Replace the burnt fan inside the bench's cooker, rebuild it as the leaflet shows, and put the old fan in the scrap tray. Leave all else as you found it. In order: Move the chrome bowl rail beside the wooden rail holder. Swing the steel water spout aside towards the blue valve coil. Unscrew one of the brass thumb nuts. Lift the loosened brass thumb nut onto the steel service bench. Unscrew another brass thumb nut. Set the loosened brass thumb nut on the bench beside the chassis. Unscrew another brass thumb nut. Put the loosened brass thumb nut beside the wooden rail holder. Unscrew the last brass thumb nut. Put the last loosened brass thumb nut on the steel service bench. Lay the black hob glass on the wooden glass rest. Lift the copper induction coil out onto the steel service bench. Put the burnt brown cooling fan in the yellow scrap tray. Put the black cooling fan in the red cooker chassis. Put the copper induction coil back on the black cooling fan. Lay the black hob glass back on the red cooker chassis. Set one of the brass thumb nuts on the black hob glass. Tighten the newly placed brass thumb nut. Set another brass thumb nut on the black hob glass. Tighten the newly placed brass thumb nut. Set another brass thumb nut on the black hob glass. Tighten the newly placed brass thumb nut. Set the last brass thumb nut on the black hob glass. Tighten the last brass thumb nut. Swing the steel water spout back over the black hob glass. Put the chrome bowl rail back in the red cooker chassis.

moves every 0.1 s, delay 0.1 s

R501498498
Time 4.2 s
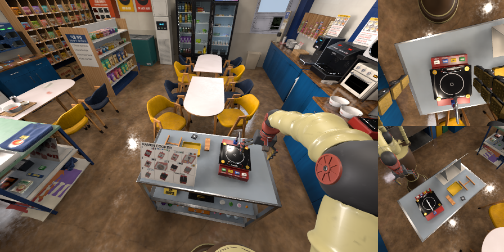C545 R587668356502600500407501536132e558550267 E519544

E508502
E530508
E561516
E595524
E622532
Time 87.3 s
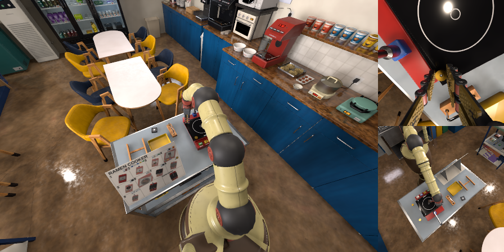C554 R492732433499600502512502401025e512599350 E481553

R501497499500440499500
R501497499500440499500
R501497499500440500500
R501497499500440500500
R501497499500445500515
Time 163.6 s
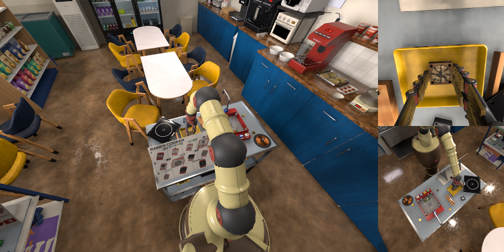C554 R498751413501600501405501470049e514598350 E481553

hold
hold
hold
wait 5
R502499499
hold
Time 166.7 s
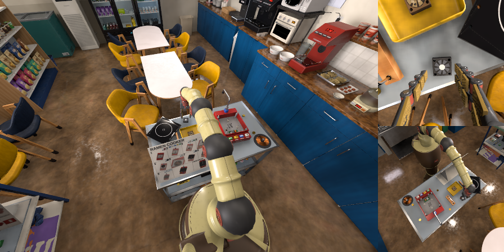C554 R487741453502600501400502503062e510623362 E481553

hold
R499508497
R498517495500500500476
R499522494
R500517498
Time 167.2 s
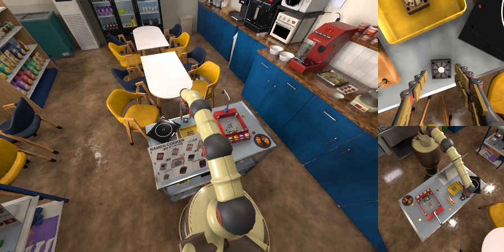C554 R486747452502600500400502503062e509628362 E481553

R501510498
hold
hold
hold
hold
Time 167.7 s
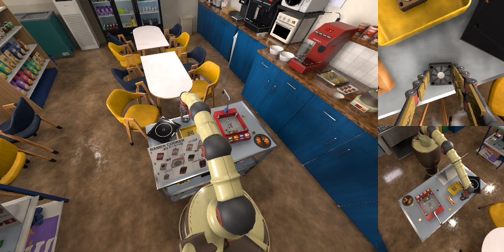C554 R486751452502600500400502503049e509630362 E481553

hold
R501484498500499500500
R501470497
R500455498500499500500
R502452497499498500500
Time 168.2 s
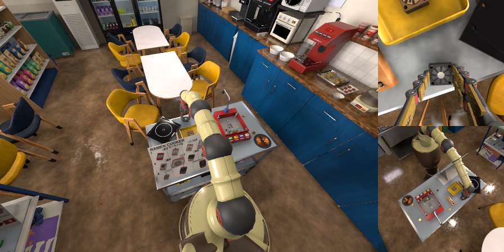C554 R487743451502600501400502502049e510621360 E481553

R516454497500497500500
R533463494500496500500
R546475491499496500500
R554485490499497500500
R556493490499497500500
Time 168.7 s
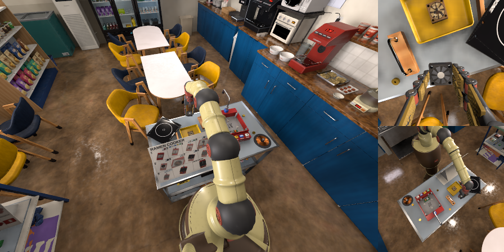C554 R501724449501600501400501496049e520603357 E481553

R555495492
R554497491499498499500
R554499490500497499500
R555498490500497499500
R555496491500497500500
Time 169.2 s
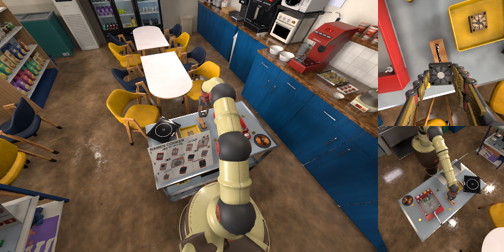C554 R531724444501600501400501491049e535597355 E481553

R554497488500497500500
R553497486500497499500
R553497486500497499500
R554498487500497499500
R555500490500497499500
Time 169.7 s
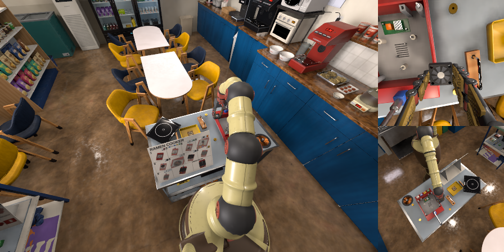C554 R561723439501600501401501485049e550594352 E481553

R554501492500497499500
R550503492500498500500
R544505491500498500500
R528512493500498499500
R513518496
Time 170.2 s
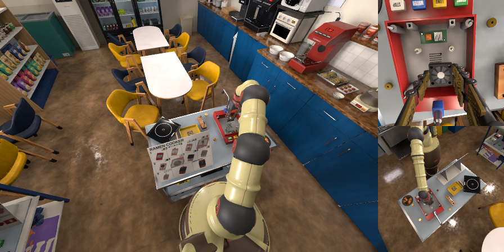C554 R587726435500600500402500480049e563599351 E481553

R502526497500499499500
R499529498
R499525498
R499517498
R499507498
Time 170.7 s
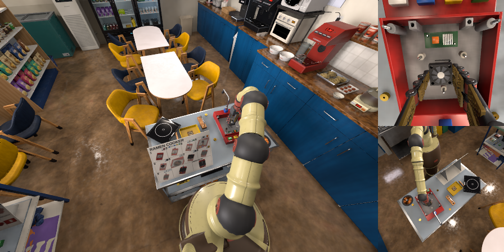C554 R589741434501600500402501479049e565608354 E481553

hold
hold
hold
hold
hold
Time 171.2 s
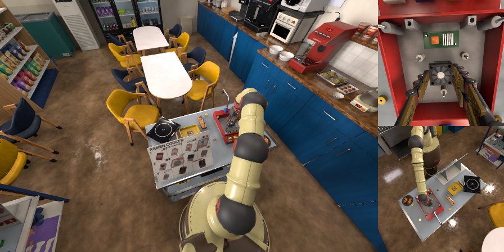C554 R589742434501600500402501479049e565609355 E481553

hold
hold
R498498498
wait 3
R498502498
R497506497500499500500
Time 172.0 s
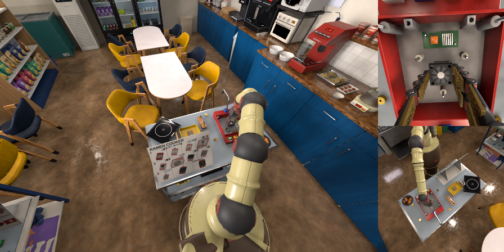C554 R589742434501600500402501479049e564609355 E481553

R497508497
R499506499
R499503499
R499499499501500500500
hold
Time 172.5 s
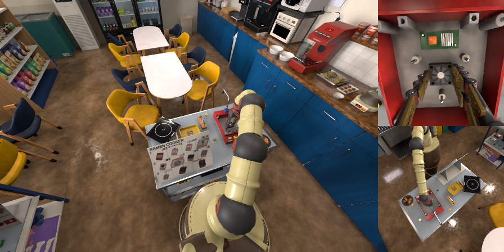C554 R588746434501600500402501478049e564611355 E481553

hold
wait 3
R499498500
hold
hold
R500502500
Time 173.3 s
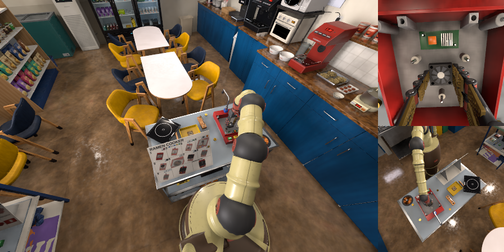C554 R588746434501600500402501479049e564611356 E481553

R500505500500500500515
R499504500500500500513
R499501500
hold
hold
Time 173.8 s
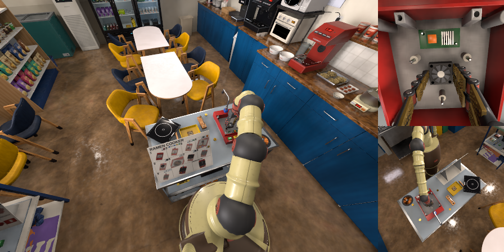C554 R588749434501600500402501479062e564613356 E481553

hold
hold
hold
hold
R499484499
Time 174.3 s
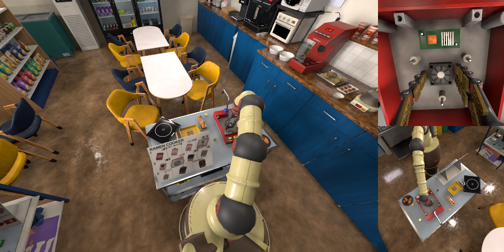C554 R588748434501600500402501478062e564613356 E481553

R499470498
R498461499
R497462497500500500482
R499468495
R503477488
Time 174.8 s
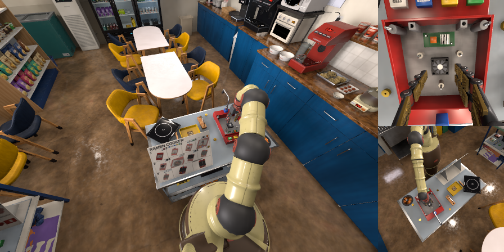C554 R588732434501600501402502478062e563600352 E481553

R506485471
R509490456
R513493446
R516494444
R518496446
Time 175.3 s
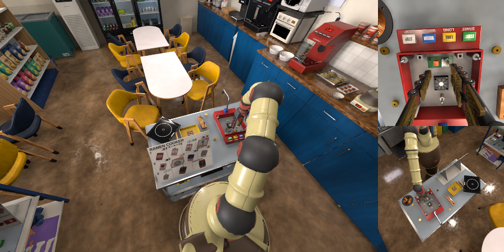C554 R594727411501600501402501479044e567585340 E481553

R521498448
R528499454
R536499462
R545499476
R551498489
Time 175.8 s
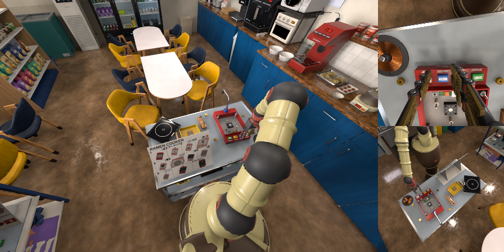C553 R611727390501600501402501479044e577579330 E481553

R554497500
R555497507
R554498511500501499500
R552500512
R547504511
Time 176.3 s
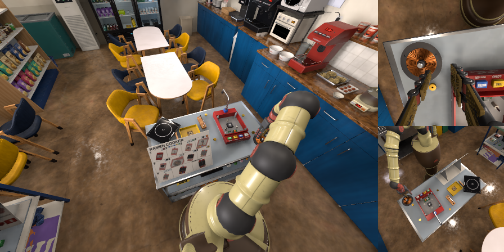C554 R641727394500600500402500479044e591590331 E481553

R539509509
R523518506
R509524502
R500525500
R499520501
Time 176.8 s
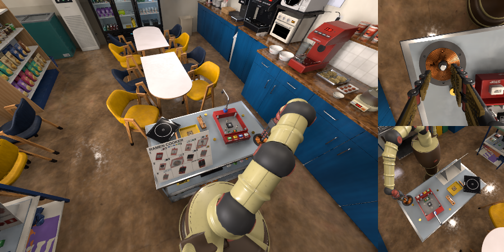C554 R652738397501600500402501479044e598604334 E481553

R498512500
hold
hold
hold
R497505497
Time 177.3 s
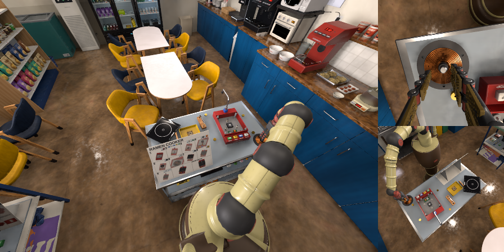C554 R652741397501600501402501479044e599606335 E481553

R494513495500500500470
R494518495
R498516497
R499509498
hold
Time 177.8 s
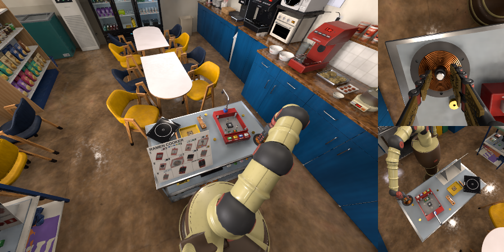C554 R650750396501600500402501479035e599611336 E481553

hold
R499497498
hold
hold
hold
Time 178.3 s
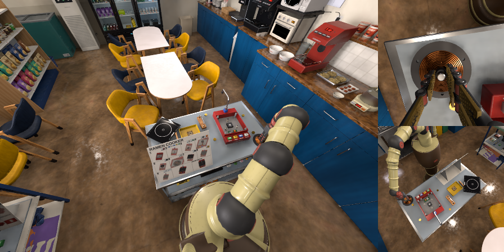C554 R650750396501600500402501479024e599611336 E481553

hold
R500497499
hold
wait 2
R500484498
R500469498
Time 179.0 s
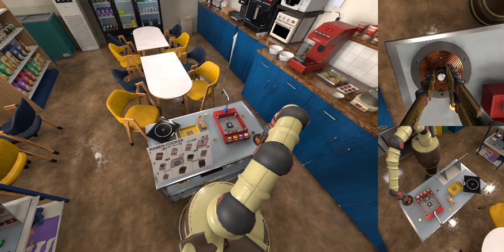C554 R650749396501600500402501479024e599610335 E481553

R499455500
R494450501
R483454510
R471464519
R461478524
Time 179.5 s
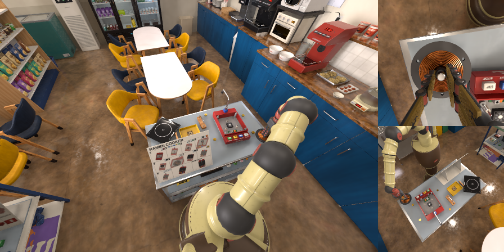C553 R646728399501600501402502480024e592594334 E481553

R457487526
R454494527
R453497527
R452497526
R453495525
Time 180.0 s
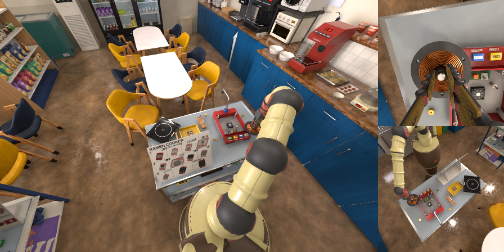C554 R622724414502600500402502479024e579592341 E481553

R454497524501499500500
R455500523
R455500523
R457498524
R464499520
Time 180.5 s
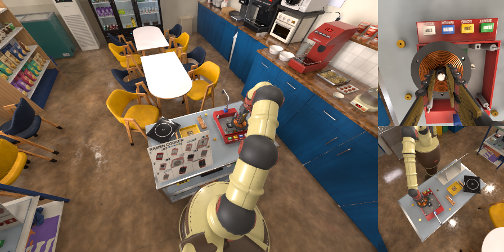C554 R598724428502600501402502479024e566594348 E481553

R473504514
R485509506
R495514500
R500516498
R501513499
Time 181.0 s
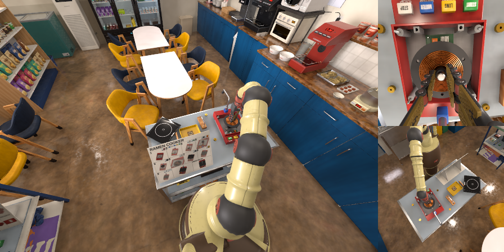C554 R588730433501600501402502479024e563600351 E481553

R500506499
hold
hold
hold
hold
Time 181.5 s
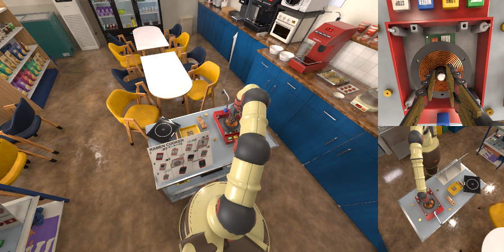C554 R588733433502600501402502479024e563601352 E481553

hold
hold
hold
R499501497
R499505495500501500500
R499507496
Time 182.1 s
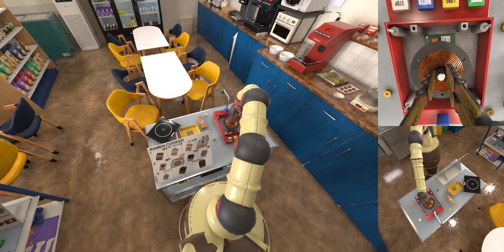C554 R588735432501600501402502479024e563602352 E481553

R499505498
hold
R499499498
hold
hold
hold
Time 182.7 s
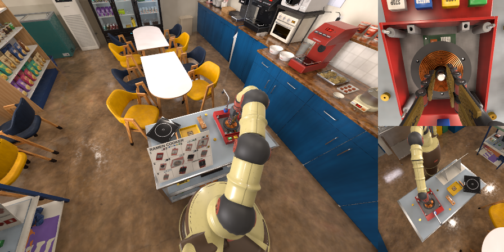C554 R588737432502600501402502479024e563603352 E481553

hold
R498498498
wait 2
R499502498
R499505498
R499506498
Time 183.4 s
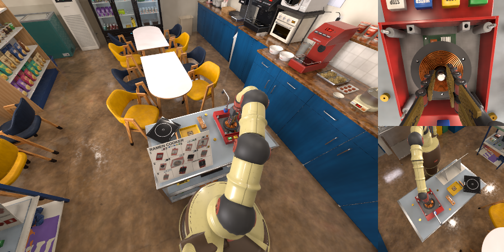C554 R588739432502600501402502479024e563605353 E481553

R499505499500500500520
R499502498
R499499498
hold
hold
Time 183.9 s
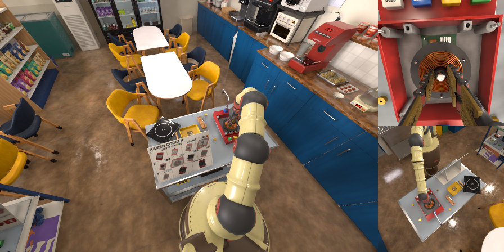C554 R588741432502600500402502479037e564606354 E481553

hold
hold
hold
R500486498
R501472498501499500519
R501460499503494499500
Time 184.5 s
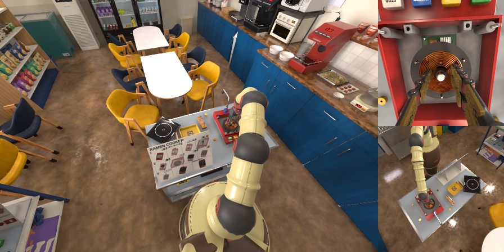C554 R588738432502600501402502479044e564602351 E481553

R500456498504487498500
R499449499505482496500
R498444500505479494500
R497442499506478493500
R493444497506477493500
